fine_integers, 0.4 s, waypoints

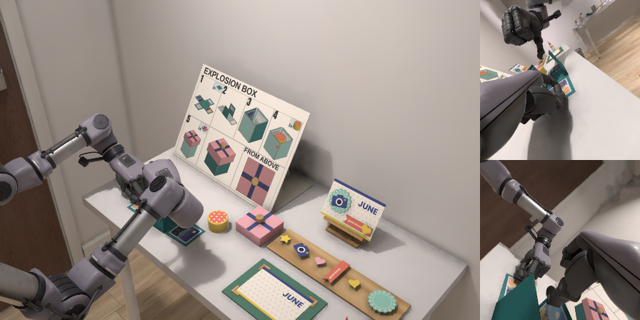R 589 -29 114, 33 62 -71, 10 72 68, 18, tips 15 7 120, 21 35 72, 5 43 74, -11 40 67, -27 37 59. L 592 67 -9, 2 -27 -96, -8 96 -27, 0, tips 33 -78 95, 26 -110 121, 5 -40 64, -11 -37 59, -27 -36 55. Base. Camera -21 -960 974, 57 57 -59, 70 -72 -1
58912,-2935,11408,3153,26562,10312,1756,1521,669,12049,2077,3504,7237,500,4347,7383,-1130,4014,6665,-2697,3724,5919,59172,6701,-861,-1213,30978,-4272,0,3307,-7822,9480,2646,-11027,12142,500,-3989,6402,-1120,-3728,5900,-2688,-3640,5470,0,0,0

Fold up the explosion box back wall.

56844,-2982,10664,3161,26549,10338,1722,1530,705,12029,2045,3482,7297,500,4351,7425,-1128,4089,6612,-2682,3726,5927,58953,6785,-1296,-1219,31021,-4025,0,3307,-7815,9476,2540,-10364,12360,500,-3983,6482,-1105,-3719,5901,-2659,-3588,5487,9,0,0
